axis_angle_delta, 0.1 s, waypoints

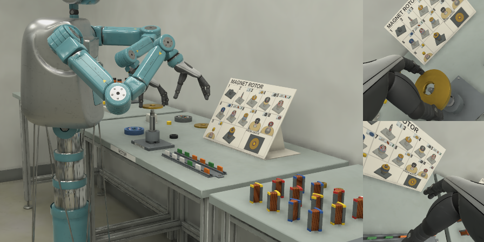R 513 -198 240, 0 0 -100, 100 0 0, 96, tips 15 -12 123, 21 106 124, 4 106 125. L 354 -18 177, 1 -3 -100, -91 -41 1, 95, tips 16 -1 124, 22 -99 124, 4 -122 122. Base. Camera 430 -2204 551, 2 98 -20, 100 -2 1

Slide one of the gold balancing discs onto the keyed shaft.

right position: 0.0 0.0 0.0
left position: 0.0 0.1 -3.6; rotation: 0.91 -0.35 -0.22 0.4; gripper: 8.0; thumb: 0.1 -1.2 0.0; index: -0.2 1.5 0.2; middle: 0.0 0.0 0.0
base: 0.0 0.0 0.0
